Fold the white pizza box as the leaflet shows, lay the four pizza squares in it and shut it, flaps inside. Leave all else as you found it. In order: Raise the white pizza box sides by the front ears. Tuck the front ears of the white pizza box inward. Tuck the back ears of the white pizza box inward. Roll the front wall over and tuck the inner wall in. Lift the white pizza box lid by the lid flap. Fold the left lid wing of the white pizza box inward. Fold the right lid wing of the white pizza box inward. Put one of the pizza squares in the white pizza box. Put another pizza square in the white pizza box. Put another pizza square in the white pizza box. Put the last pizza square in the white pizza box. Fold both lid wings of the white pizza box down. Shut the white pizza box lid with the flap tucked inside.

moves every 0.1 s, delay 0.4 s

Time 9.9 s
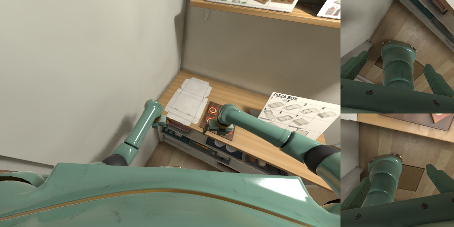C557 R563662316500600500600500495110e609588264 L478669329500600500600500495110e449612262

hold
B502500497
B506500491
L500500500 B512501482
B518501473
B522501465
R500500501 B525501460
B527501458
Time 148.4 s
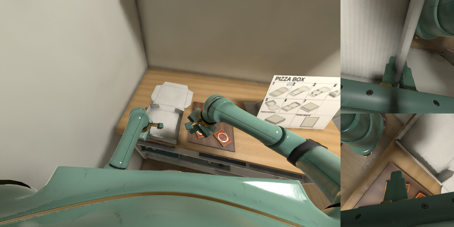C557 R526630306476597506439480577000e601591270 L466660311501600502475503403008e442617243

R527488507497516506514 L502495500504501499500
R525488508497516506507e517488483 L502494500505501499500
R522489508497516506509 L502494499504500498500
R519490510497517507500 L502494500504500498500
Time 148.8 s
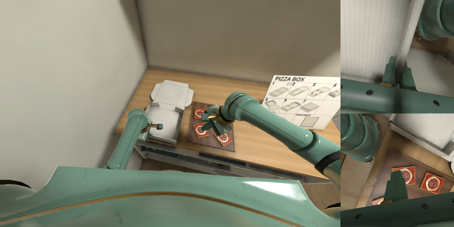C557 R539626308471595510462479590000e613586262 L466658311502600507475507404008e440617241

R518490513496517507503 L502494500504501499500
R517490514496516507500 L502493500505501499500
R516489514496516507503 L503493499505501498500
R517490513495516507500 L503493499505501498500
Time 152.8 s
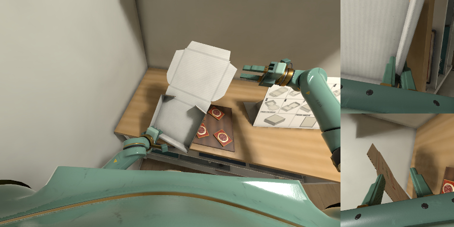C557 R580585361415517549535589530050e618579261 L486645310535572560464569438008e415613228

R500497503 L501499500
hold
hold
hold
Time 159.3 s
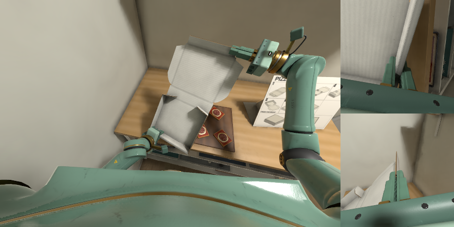C557 R553558355415500552549466580002e598597265 L487645311537570561463572441008e414613228

R496500493515500490500 L500499500500500499500
R496501494516499490500e491506499 L500499500
R496501494516499490500
R495501494515499490500
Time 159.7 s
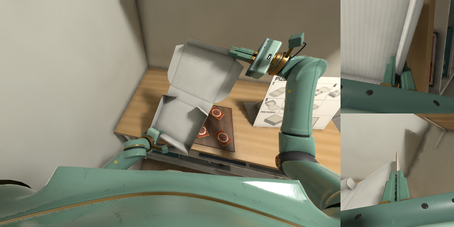C557 R552558352415500553543443570002e596599264 L487645310537570561463572441008e413613228

R496501494515500490500
R496502494516499490500
R496502495516499490500
R497502495515499491500
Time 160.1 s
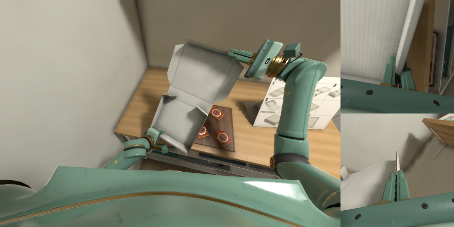C557 R550558350415500552534423555002e593601263 L487645310537570561463572441008e413613228

R497502494515500491500
R497502494515500490500
R497502495515499490500e491505500
R497503496515499490500
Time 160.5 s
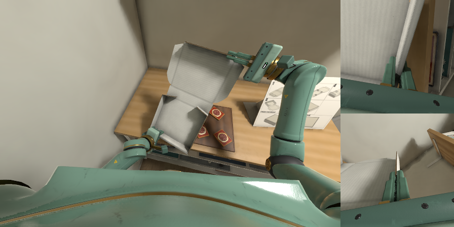C557 R549558348415500553522409536002e590603262 L487645310537570561463571441008e414613228

R497503496515499490500
R497503496515499490500
R497503496515499490500
R498502497512499492500
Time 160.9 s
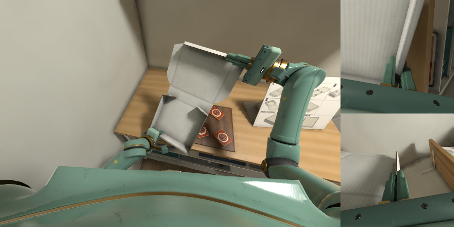C557 R548559346415500553510402515002e587605261 L487645310537570561463571441008e413613228

R498502498509499494500
R498501498508499495500
R498501498507499495500
R499501498504499496500
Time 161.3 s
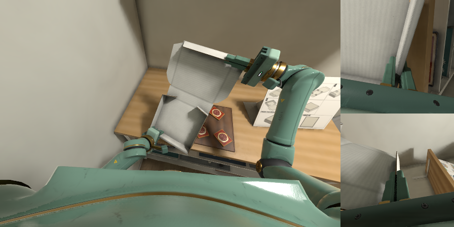C557 R547560344415499553496400492002e583607260 L487645310537570561463571441008e414613228

hold
hold
hold
hold
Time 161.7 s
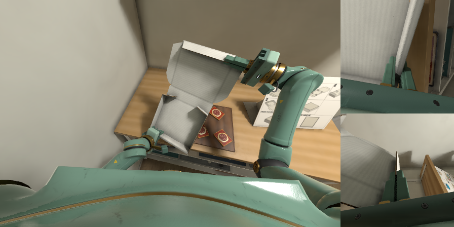C557 R547560344415499553488403480002e582607260 L487645310537570561463571441008e414613228

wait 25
R498502502 L499499500500500499500
R497503504500498500500 L499499500499499500500
R497504506500497500500 L498499500498498500500
R497505507 L498498500498498501500
R496506508499497499500 L497498500497498501500
R495506508 L497498501497498501500
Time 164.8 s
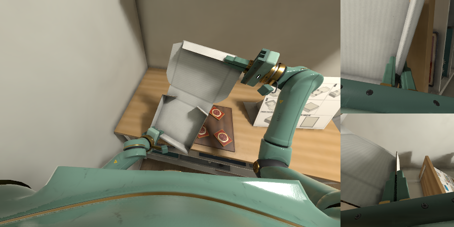C557 R546561344415499553487403478002e582607260 L487645310537570561463571440008e413613228

R495507509500497499500 L496499501497498501500
R494508510500497499500 L496499500497498501500
R493508510500496499500 L496498500496497501500
R493508511500496499500 L496498500495497502500
